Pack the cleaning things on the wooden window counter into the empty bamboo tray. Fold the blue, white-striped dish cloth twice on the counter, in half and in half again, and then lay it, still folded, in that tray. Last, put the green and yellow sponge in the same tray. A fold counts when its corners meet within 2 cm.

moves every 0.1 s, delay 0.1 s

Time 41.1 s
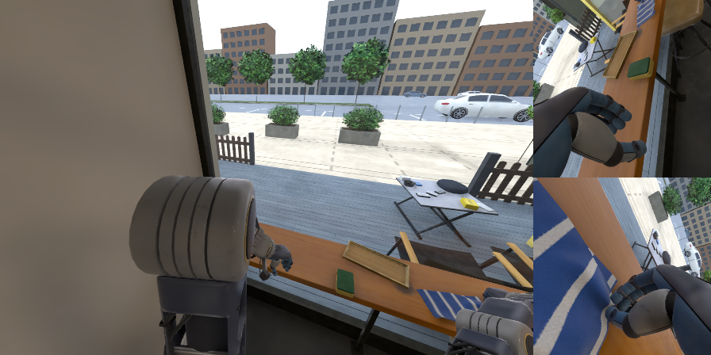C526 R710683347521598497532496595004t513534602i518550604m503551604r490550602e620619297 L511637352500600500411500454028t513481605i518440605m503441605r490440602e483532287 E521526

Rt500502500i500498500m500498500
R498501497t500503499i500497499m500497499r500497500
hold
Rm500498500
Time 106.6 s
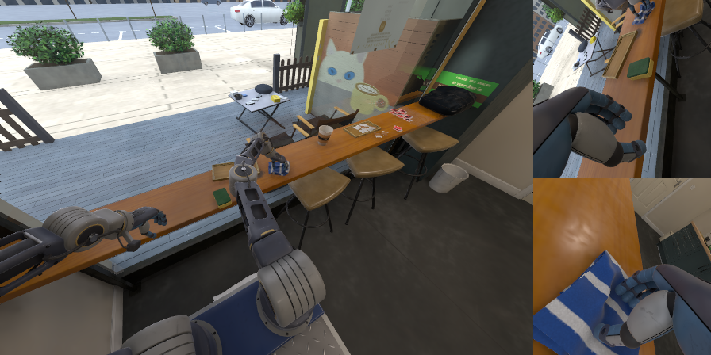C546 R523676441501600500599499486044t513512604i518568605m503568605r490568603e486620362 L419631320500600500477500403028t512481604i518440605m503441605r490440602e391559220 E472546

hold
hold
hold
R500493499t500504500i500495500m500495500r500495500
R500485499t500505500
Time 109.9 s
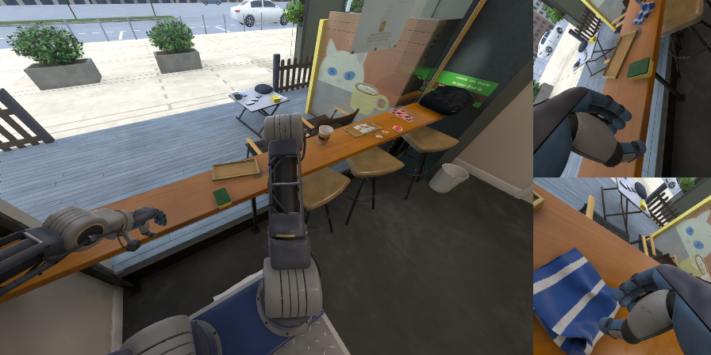C546 R531666439500600501504499600026t513520604i518558605m504559605r490559602e523565352 L419631320500600500477500403028t512481604i518440605m503441605r490440602e391559220 E472546

R504499498500481501500
R503499498500481501500e521506501
R503500498500481500500
R503499499500481500500
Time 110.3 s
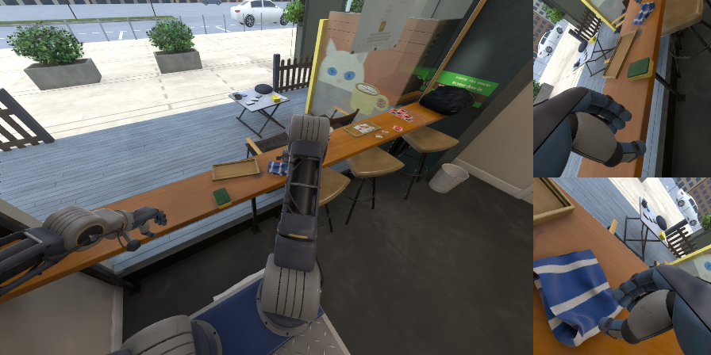C546 R532666438500600501479499598026t513520604i518558605m504559605r490559602e532566352 L419631320500600500477500403028t512481604i518440605m503441605r490440602e391559220 E472546

R504499498500481501500
R504499498500482501500
R504500498500482500500
R503499499500481500500
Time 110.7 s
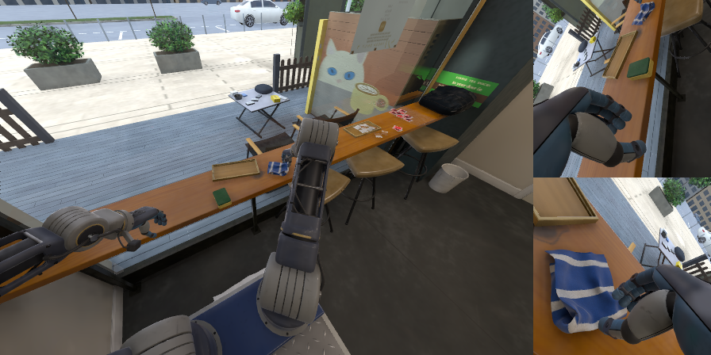C546 R533666438499600501453499588026t513520604i518558605m504559605r490559602e539570352 L419631320500600500477500403028t512481604i518440605m503441605r490440602e391559220 E472546

R503499499500481500500
R504499498500481500500
R504499498500482500500
R504499498500482500500
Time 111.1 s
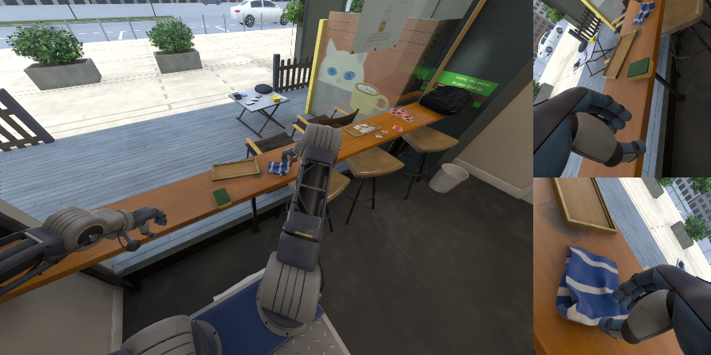C546 R535666438500600501427499569026t513520604i518558605m504559605r490559602e543577355 L419631320500600500477500403028t512481604i518440605m503441605r490440602e391559220 E472546

R503499498500481501500
R503499499500481501500
R504499499500482500500
R504499498500482500500
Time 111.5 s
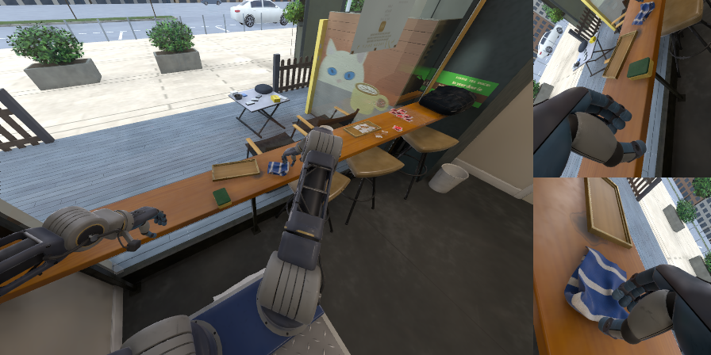C546 R536666438499600500413499549026t513520604i518558605m504559605r490559602e545583357 L419631320500600500477500403028t512481604i518440605m503441605r490440602e391559220 E472546

R503499498500481500500
R503499498500482500500
R502499499500489500500
hold
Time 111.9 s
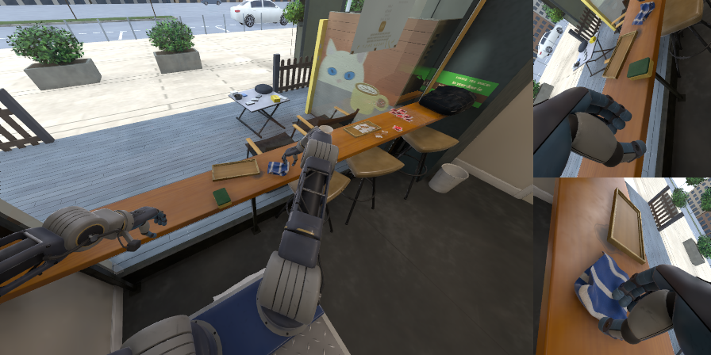C546 R537666437499600500403499523026t513520604i518558605m504559605r490559602e546593360 L419631320500600500477500403028t512481604i518440605m503441605r490440602e391559220 E472546

R500499499
hold
R500501499
R498507501500501501500
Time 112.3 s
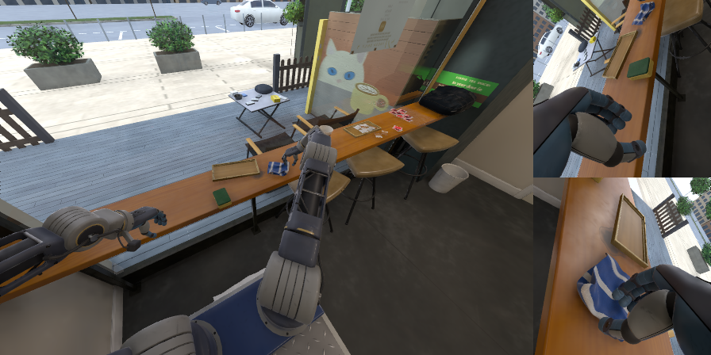C546 R537666437499600500402499520026t513520604i518558605m504559605r490559602e546594360 L419631320500600500477500403028t512481604i518440605m503441605r490440602e391559220 E472546

R495515503501502502500
R496519503
R498517501
R499515500
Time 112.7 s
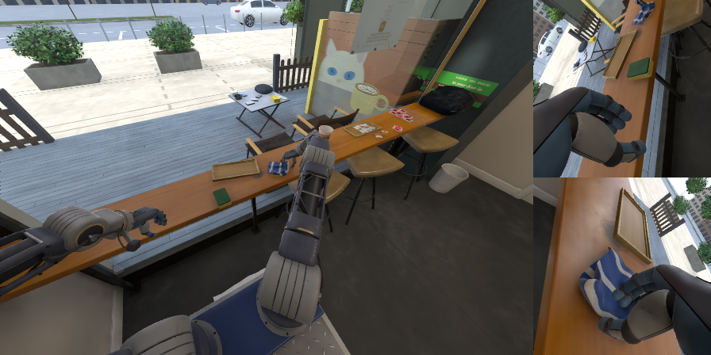C546 R536674439497600501402497522026t513520604i518558605m504559605r490559602e546600361 L419631320500600500477500403028t512481604i518440605m503441605r490440602e391559220 E472546

R500512499
hold
R501501499
hold
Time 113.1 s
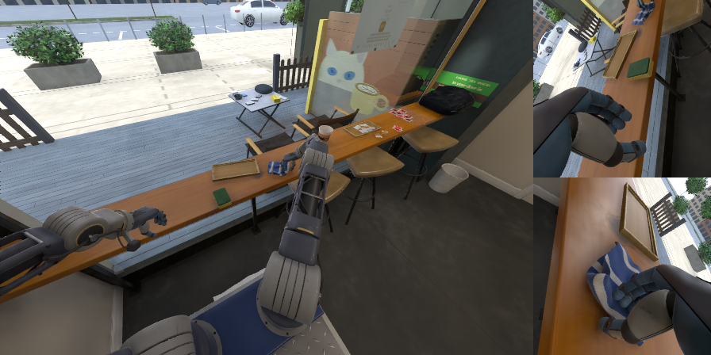C546 R536677439497600501402497522026t513520604i518558605m504559605r490559602e546602362 L419631320500600500477500403028t512481604i518440605m503441605r490440602e391559220 E472546

R500500499
Rt500505500i500496500m500496500r500496500
hold
Ri500496500m500496500r500496500
Rt500504500i500495500m500496500r500496500
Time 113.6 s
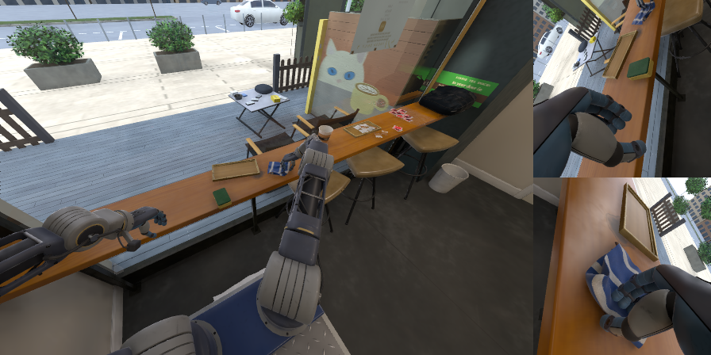C546 R535677439497600501402497522018t513524604i518555605m504555605r490556602e546602362 L419631320500600500477500403028t512481604i518440605m503441605r490440602e391559220 E472546

Ri500495500m500496500r500496500
Rt500504500i500495500m500496500r500496500
Rt500504500i500495500m500496500r500496500
R501499499t500504500i500494500m500496500r500496500
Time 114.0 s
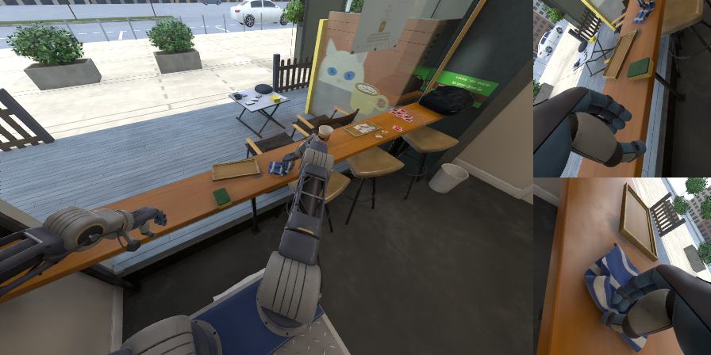C546 R535677439497600501402497522010t513528605i518551606m504551605r490551602e546602362 L419631320500600500477500403028t512481604i518440605m503441605r490440602e391559220 E472546

Rt500505500i500493500m500495500r500496500
R501500498t500505500i500493499m500495500r500496500
Rt500506500i500492499m500495500r500496500
Rt500507499i500492498m500495500r500496500
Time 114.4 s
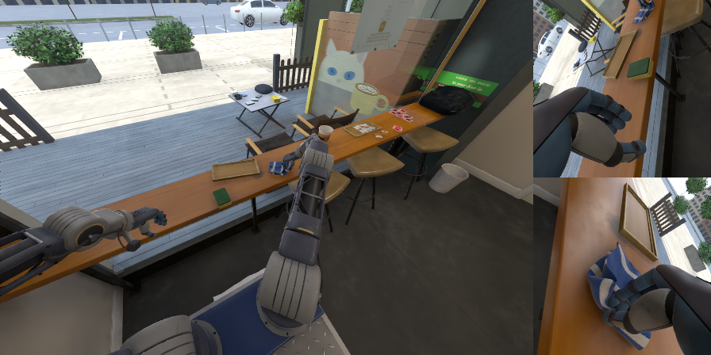C546 R535676439497600501402497522003t512530605i518546606m503545605r490546602e546602362 L419631320500600500477500403028t512481604i518440605m503441605r490440602e391559220 E472546

Rt501508499m500495500r500496500
Rt501504499i499494498m500495500r500496500
Rt502507498i499496498m500499499r500495500
R500500499t502512497i499494498m500498499
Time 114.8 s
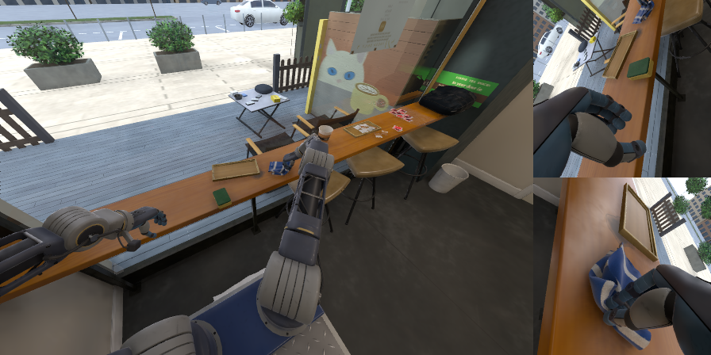C546 R535676439497600501402497522000t511530606i518543606m503542606r490541602e546602362 L419631320500600500477500403028t512481604i518440605m503441605r490440602e391559220 E472546

R501500499t503517495i499492497m500497498
Ri499491497
hold
hold
R500490500i498491497m501496498
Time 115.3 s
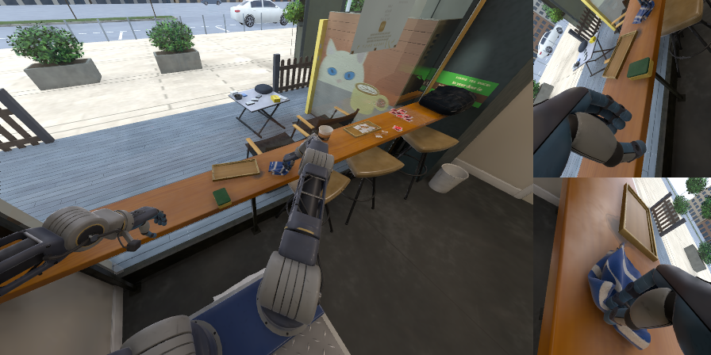C546 R536676439497600501402497522000t511531606i519542606m503543606r490539602e546602362 L419631320500600500477500403028t512481604i518440605m503441605r490440602e391559220 E472546

R500479501t503516495
R500469502
R500464503
R503460505500501497500
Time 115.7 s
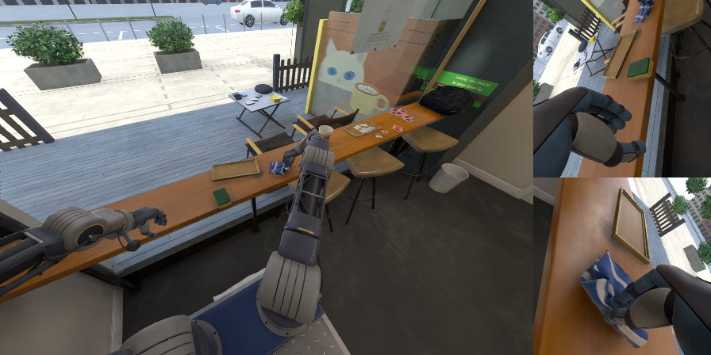C546 R536669439498600501402497522000t511532606i517543606m504543606r490539602e545598361 L419631320500600500477500403028t512481604i518440605m503441605r490440602e391559220 E472546

R506460505501502493500
R509461506501503491500
R510464506501503491500
R509469506501503492500
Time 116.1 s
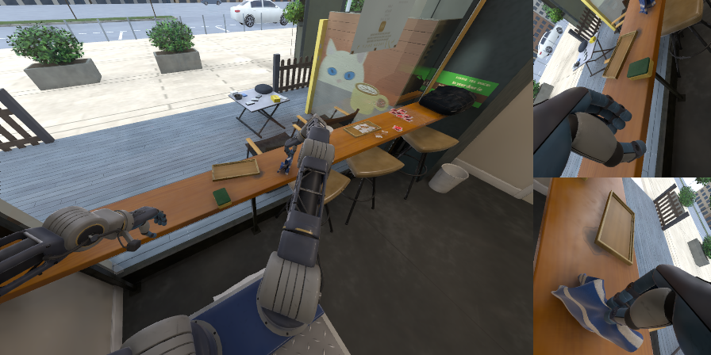C546 R538652442506600502403505525000t511532606i517543606m504543606r490539602e543591360 L419631320500600500477500403028t512481604i518440605m503441605r490440602e391559220 E472546

R508474505501502493500
R505485502501501496500
hold
hold
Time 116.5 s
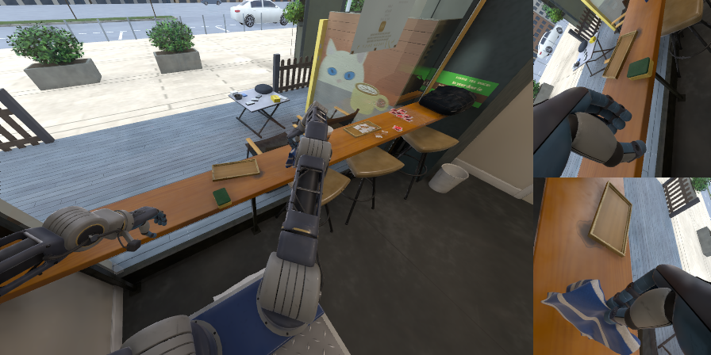C546 R542642445516599503405514528000t511532606i517543606m504543606r490539602e541590361 L419631320500600500477500403028t512481604i518440605m503441605r490440602e391559220 E472546

hold
hold
hold
hold
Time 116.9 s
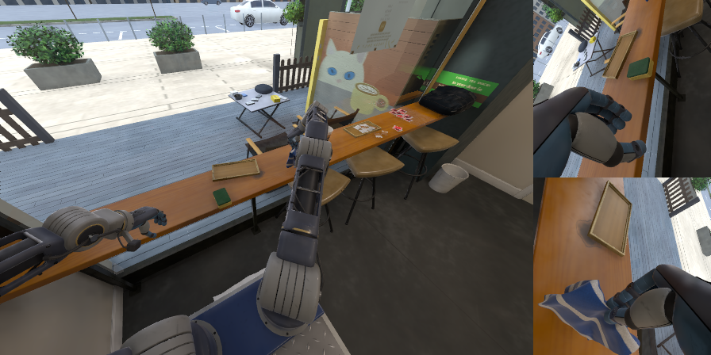C546 R542642444516599503405514528000t511532606i517543606m504543606r490539602e541589360 L419631320500600500477500403028t512481604i518440605m503441605r490440602e391559220 E472546

hold
hold
hold
hold
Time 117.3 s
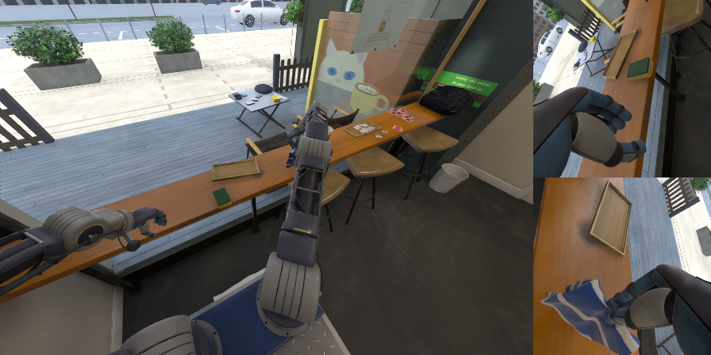C546 R542642444516599503405514528000t511532606i517543606m504543606r490539602e541589360 L419631320500600500477500403028t512481604i518440605m503441605r490440602e391559220 E472546

hold
hold
R499501499
R495511500499499499500
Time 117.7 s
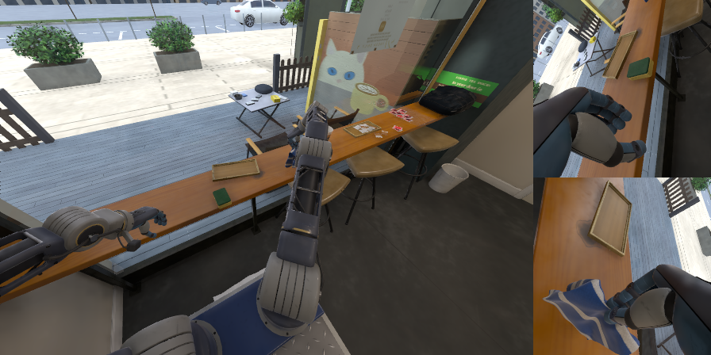C546 R542642444516599503405514528000t511532606i517543606m504543606r490539602e541589360 L419631320500600500477500403028t512481604i518440605m503441605r490440602e391559220 E472546

R490522502499499498500
R482523504500499498500
R475517505501499498500
R472512506501500498500
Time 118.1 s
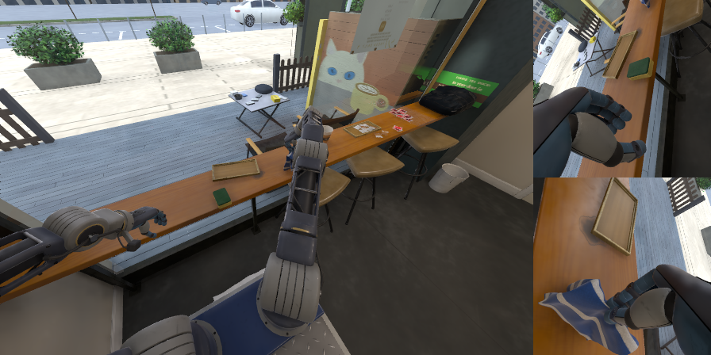C546 R536650446518598502405517526000t511532606i517543606m504543606r490539602e536592362 L419631320500600500477500403028t512481604i518440605m503441605r490440602e391559220 E472546

R471511506501500498500
R471513506
R472515506501500499500
R474517506502500499500
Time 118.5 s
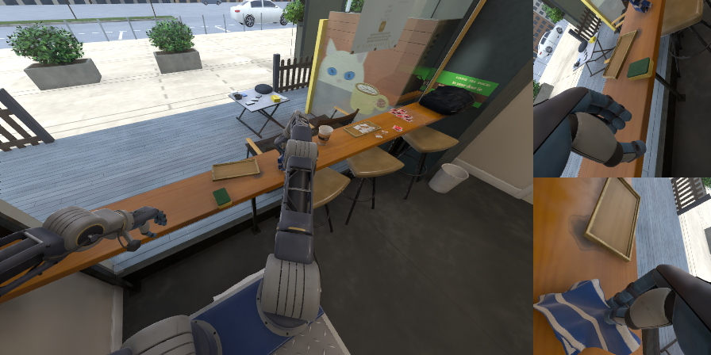C546 R525656449520598503405519526000t511532606i517543606m504543606r490539602e531594364 L419631320500600500477500403028t512481604i518440605m503441605r490440602e391559220 E472546

R476519505
R476520505502500500500
R476520505502500500500
R477519505502500500500
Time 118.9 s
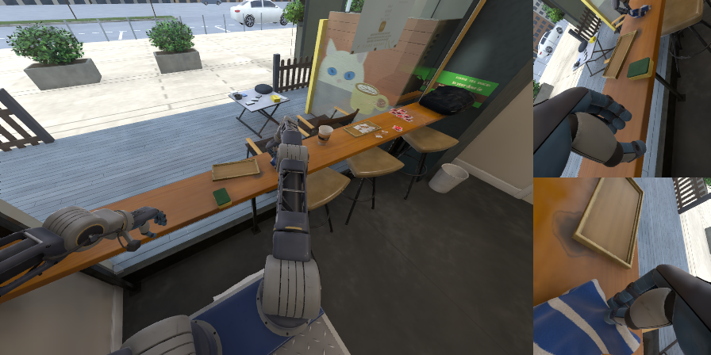C546 R514664452521598505406519527000t511532606i517543606m504543606r490539602e525599366 L419631320500600500477500403028t512481604i518440605m503441605r490440602e391559220 E472546

R478519504503500501500
R481516503
R486513502502500501500
R492507502502500500500
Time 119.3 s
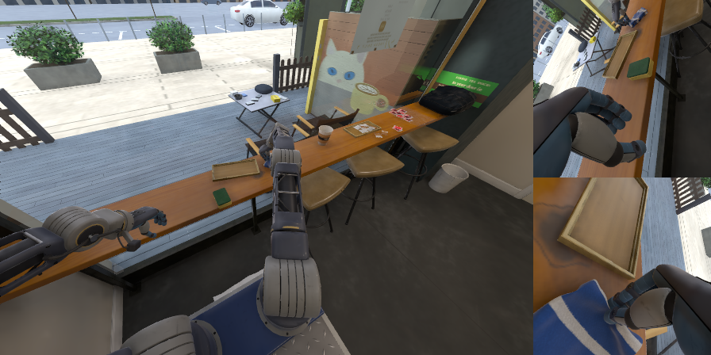C546 R504673454520598509405517527000t511532606i517543606m504543606r490539602e520606367 L419631320500600500477500403028t512481604i518440605m503441605r490440602e391559220 E472546

hold
hold
hold
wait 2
R501498498
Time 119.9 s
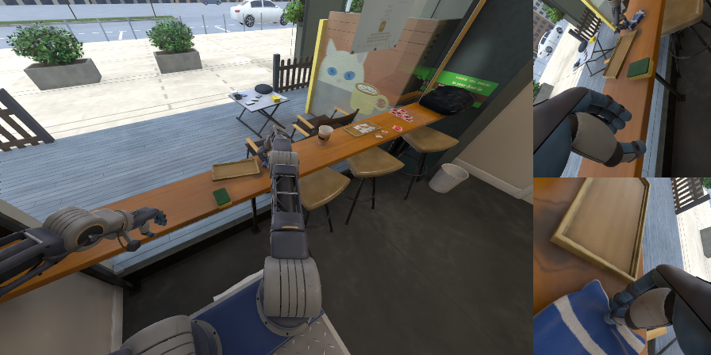C546 R502674455520597510405517528000t511532606i517543606m504543606r490539602e519606367 L419631320500600500477500403028t512481604i518440605m503441605r490440602e391559220 E472546

hold
hold
hold
R500499499t502513495i500493497m500497498r499501500
R499499499t502503498i500502500m500504500r499509501
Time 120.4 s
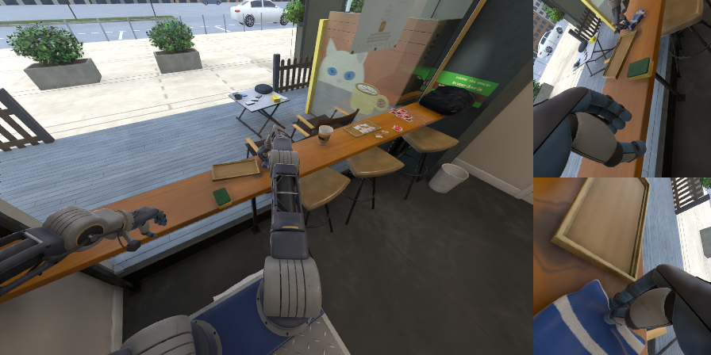C546 R502674455520597510405517528000t511532606i517543606m504543606r490539602e519605367 L419631320500600500477500403028t512481604i518440605m503441605r490440602e391559220 E472546

Rt502492499i500512501m500509499r499517501
R499499500t501488499i499511499m500514500r500518500
R498499500t501487500i500513500m500511500
Rt500493500i500508499m500507500
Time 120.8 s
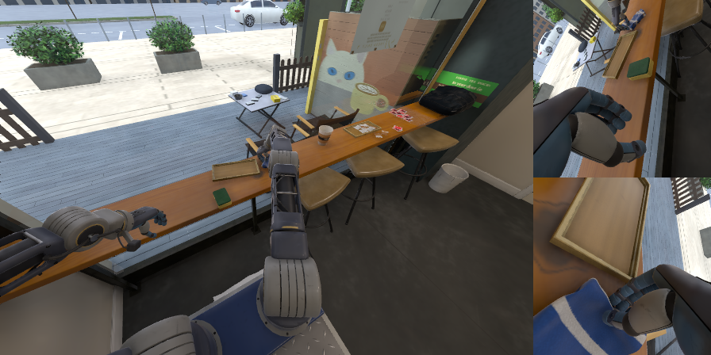C546 R502674455520597510405517528012t513527605i517551606m504552605r489553603e519606367 L419631320500600500477500403028t512481604i518440605m503441605r490440602e391559220 E472546

R500497499
R501494499500500501500i500501500
R503484498500500505500
R506473497499500508500
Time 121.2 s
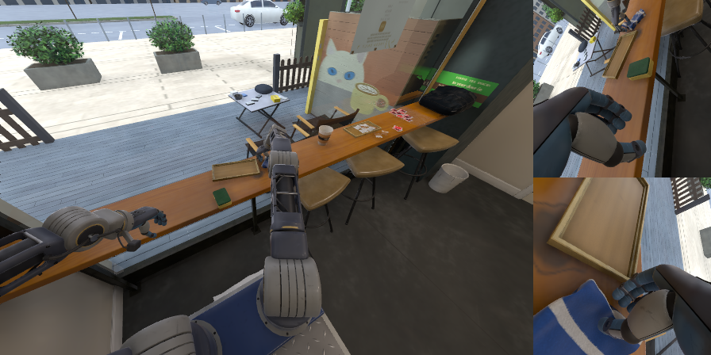C546 R502673455520597510405517528026t513520605i518559605m504558605r489559602e519606367 L419631320500600500477500403028t512481604i518440605m503441605r490440602e391559220 E472546

R513470496499501509500
R519474494498501509500
R525478493498501507500
R527482492497501505500
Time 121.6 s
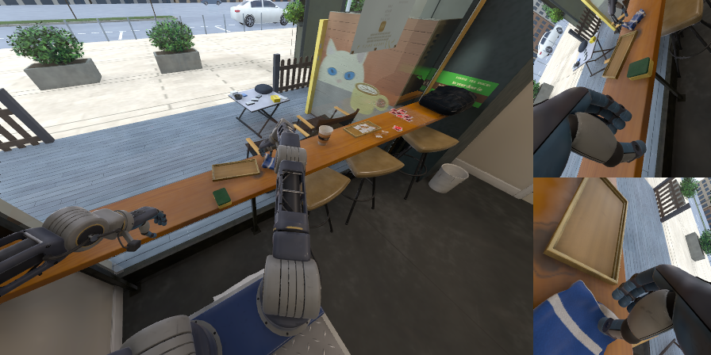C546 R508662453507599508404504529026t513520605i517559606m504559605r489559602e528599365 L419631320500600500477500403028t512481604i518440605m503441605r490440602e391559220 E472546

R528483492497501505500
R527484492497501504500
R517489494498501503500
R506496497
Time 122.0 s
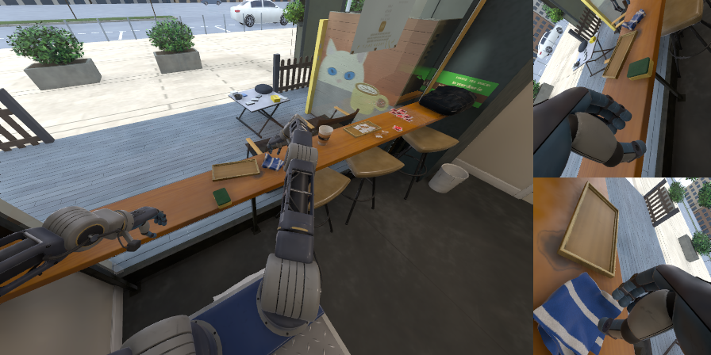C546 R519655450500600504405499530026t513519605i517559606m504559605r489559602e534598364 L419631320500600500477500403028t512481604i518440605m503441605r490440602e391559220 E472546

R500500499500500500500
hold
R501500500501501500500t500495500i500506500m500506500r500506500
R505505506502507499500t500491500i500509500m500509500r500509500
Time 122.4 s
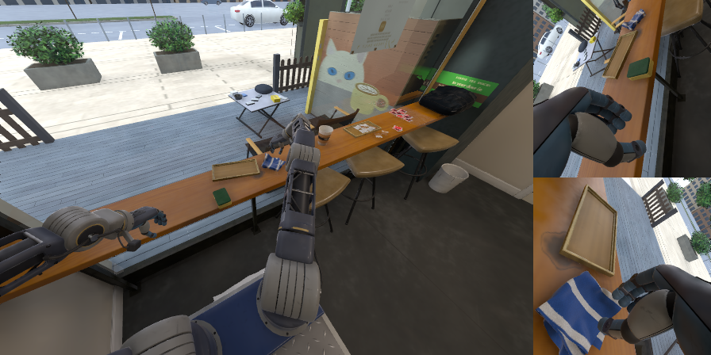C546 R519655450500600504405499530027t513519605i518559606m504559605r489559602e535598364 L419631320500600500477500403028t512481604i518440605m503441605r490440602e391559220 E472546

R509510513503514498500t500492500
R511514517504517498500
R511514517504518498500
R511513516504517497500
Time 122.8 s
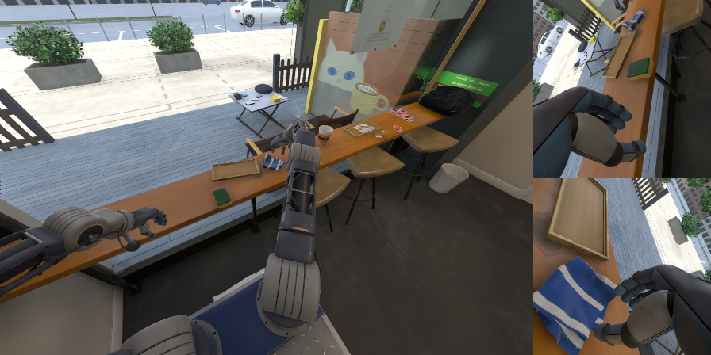C546 R523660456503600508413499549043t513511605i518567606m504567605r489567602e535598364 L419631320500600500477500403028t512481604i518440605m503441605r490440602e391559220 E472546

R510512515504516497500
R507515511503511498500
R503516506502505499500
R501510502
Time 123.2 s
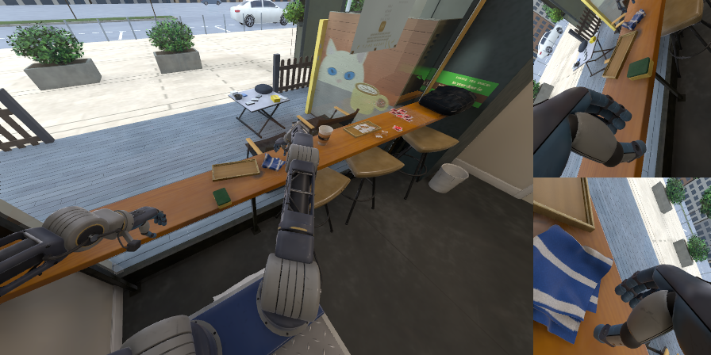C546 R526666462508599511424499565044t513511605i518567606m504568605r489568602e534601365 L419631320500600500477500403028t512481604i518440605m503441605r490440602e391559220 E472546

hold
hold
hold
R502506499499502501500
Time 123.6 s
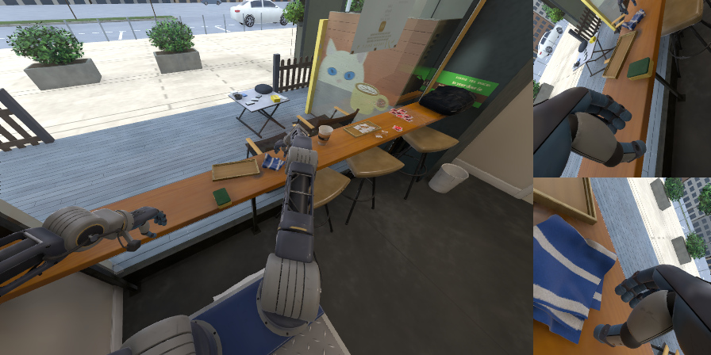C546 R526668463509599511424499565044t513511605i518567606m504568605r489568602e534602365 L419631320500600500477500403028t512481604i518440605m503441605r490440602e391559220 E472546

R504513499499503502500
R503515498499503501500
R502512498
R500510499
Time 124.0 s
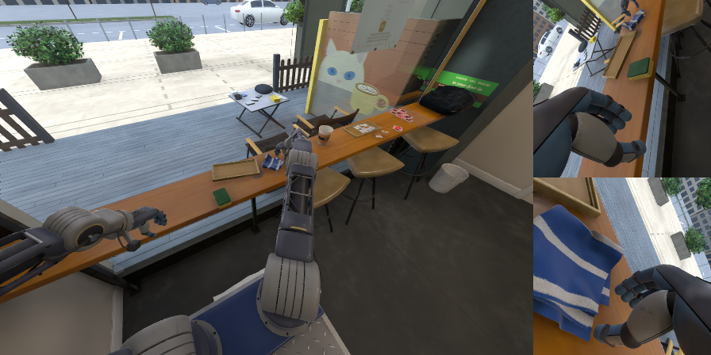C546 R527673462508599510427499568044t513511605i518567606m504568605r489568602e534605365 L419631320500600500477500403028t512481604i518440605m503441605r490440602e391559220 E472546

R501509499
R500505499
hold
hold
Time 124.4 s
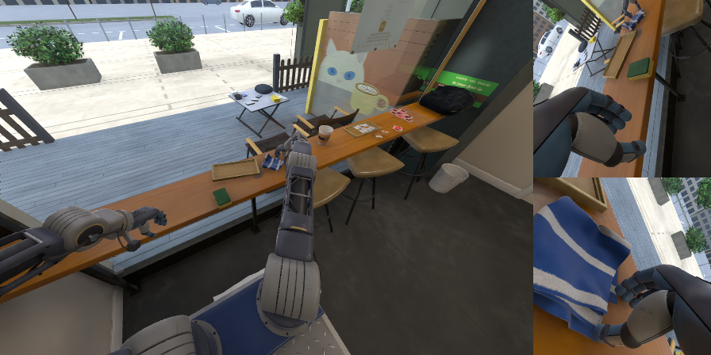C546 R527677462508599510427499568044t513511605i518567605m504568605r489568602e534607365 L419631320500600500477500403028t512481604i518440605m503441605r490440602e391559220 E472546

hold
hold
R500500499
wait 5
R501500499
Ri500501500
Rt500501500
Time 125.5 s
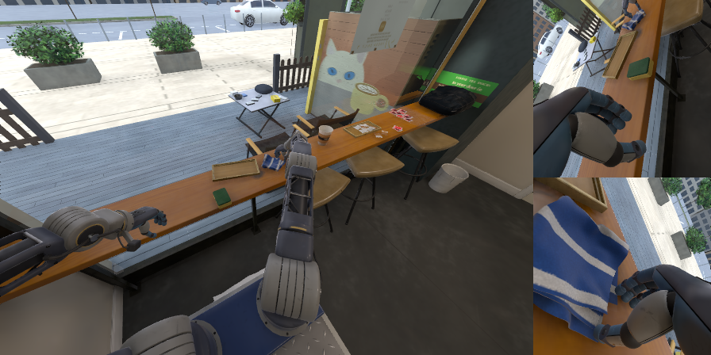C546 R527677463508599510427499568044t513511605i518568605m504568605r489568602e534608366 L419631320500600500477500403028t512481604i518440605m503441605r490440602e391559220 E472546

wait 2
Rt500512500i500488500m500488500r500488500
R500500498
Rt500512500i500487500m500488500r500488500
Rt500504500
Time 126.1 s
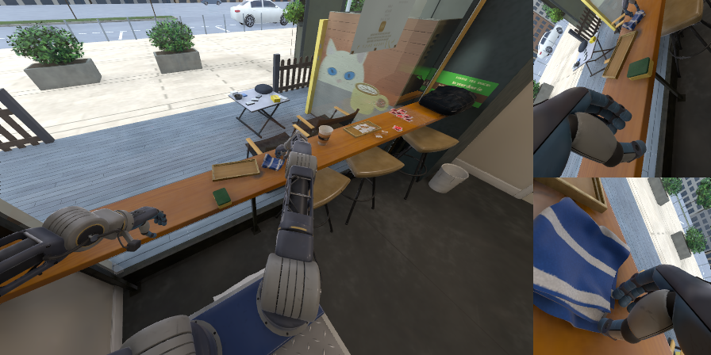C546 R527677462508599510427499568025t512520605i517558606m504557605r489557602e534607365 L419631320500600500477500403028t512481604i518440605m503441605r490440602e391559220 E472546

Rt500504500i500495500m500496500r500496500
Rt500502500i500498500m500499500r500497500
Rt500505499i500496499m500498499r500493500
Rt501509497i500493498m500496499
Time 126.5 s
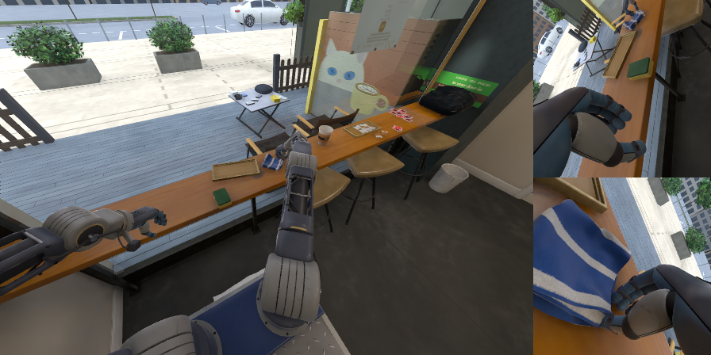C546 R527677462508599510427499568014t513526605i517553606m504552605r489550602e534607365 L419631320500600500477500403028t512481604i518440605m503441605r490440602e391559220 E472546

R500500498t501509497i500493498r501495500
R500499498
hold
R500499498t500500501
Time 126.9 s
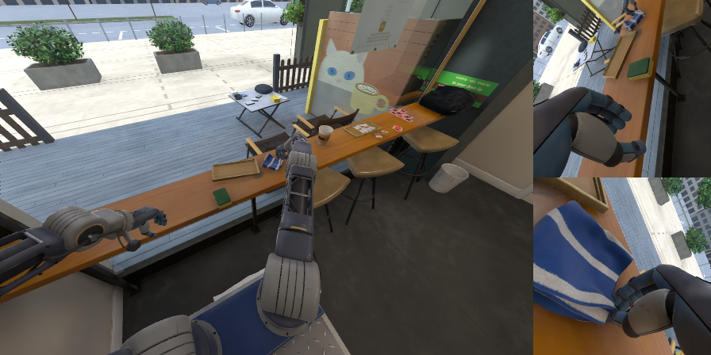C546 R527677462508599510427499568001t513534602i517546604m504549604r490546602e534607365 L419631320500600500477500403028t512481604i518440605m503441605r490440602e391559220 E472546

Rt500498501r500499500
Rt500497501i500501501
R500500499t500497501r500498500
R499500498t500497501
hold
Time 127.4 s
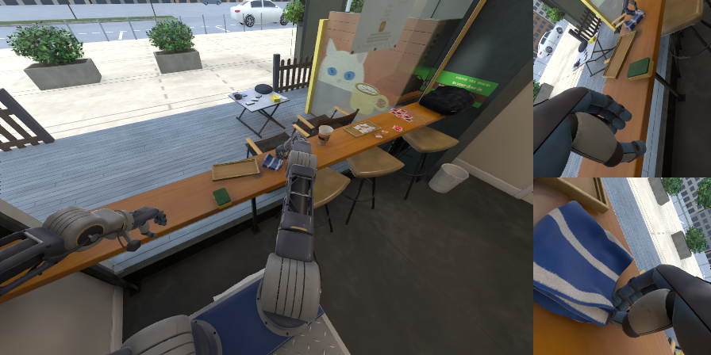C546 R527677462508599510427499568004t513531603i517546604m504549604r490544603e535606365 L419631320500600500477500403028t512481604i518440605m503441605r490440602e391559220 E472546

Rt500498501i500502501m500500501
hold
R500501498
Ri500501501m500499500r500499500
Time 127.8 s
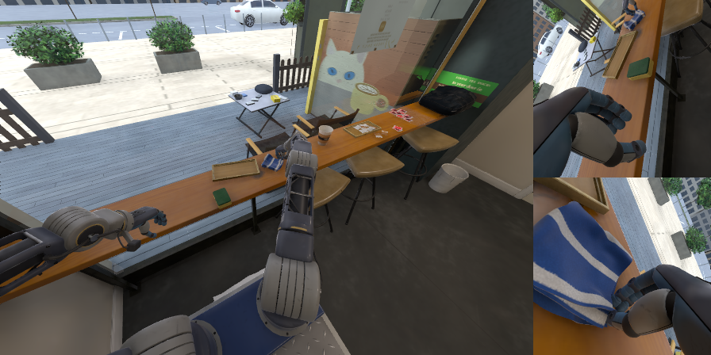C546 R527677462508599510427499568005t513529604i517546605m504549605r490543602e535606365 L419631320500600500477500403028t512481604i518440605m503441605r490440602e391559220 E472546

Rt500499500
hold
Rm500499500r500499500
hold
R500499499
R500494499
R500489499
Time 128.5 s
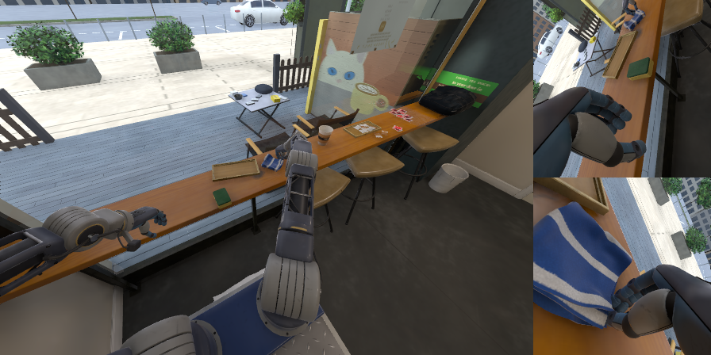C546 R527676462508599509427499568006t513529604i517547605m504547605r490542603e534605365 L419631320500600500477500403028t512481604i518440605m503441605r490440602e391559220 E472546

R501485499
R501483499
R500481499t500498501i500504500m500504500r500510500
R500484499
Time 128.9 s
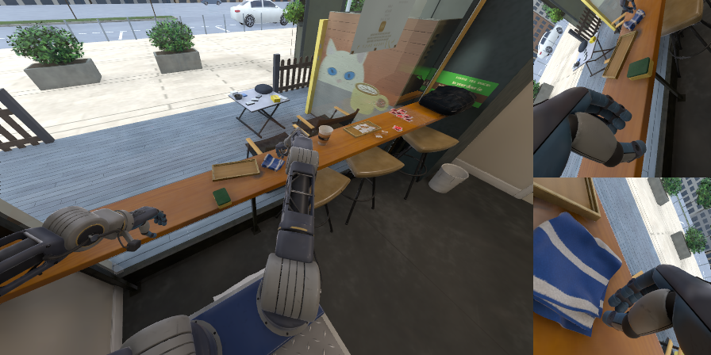C546 R527671462508599510427499568006t513529604i517547606m504547605r490542603e535602365 L419631320500600500477500403028t512481604i518440605m503441605r490440602e391559220 E472546

R500491499t500499500r500509500
Rr500503500
Rm500501500
hold
R501499495501495500500
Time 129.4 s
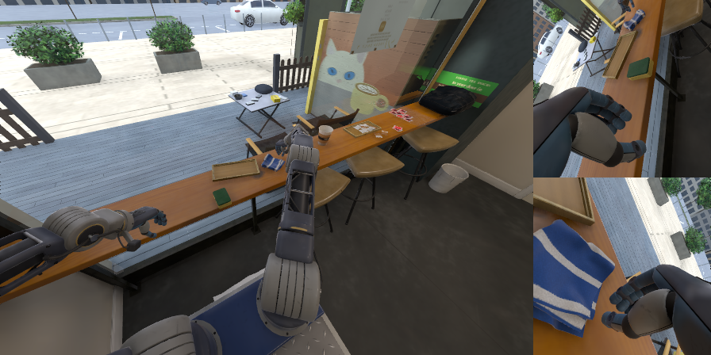C546 R527668462508599510427499568011t513527604i517551606m504551605r490552602e534599364 L419631320500600500477500403028t512481604i518440605m503441605r490440602e391559220 E472546

R502499489501487500500
R504498486501483500500
R505499486501482500500
R504499486501482500500
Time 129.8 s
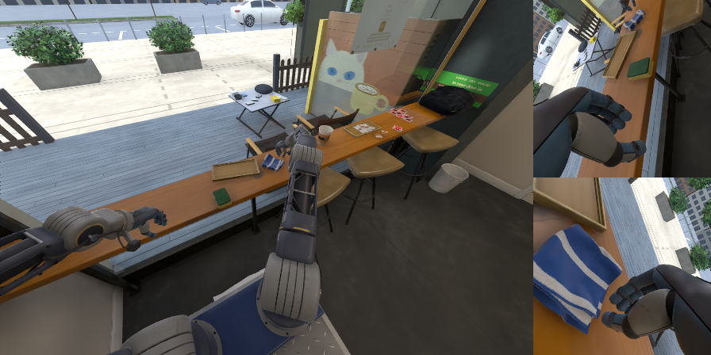C546 R528667458506599512415499553011t513527604i517551606m504552605r490552602e538599364 L419631320500600500477500403028t512481604i518440605m503441605r490440602e391559220 E472546

R503499486501482500500
R503499485501482500500
R504500486501482500500
R503499490501487500500
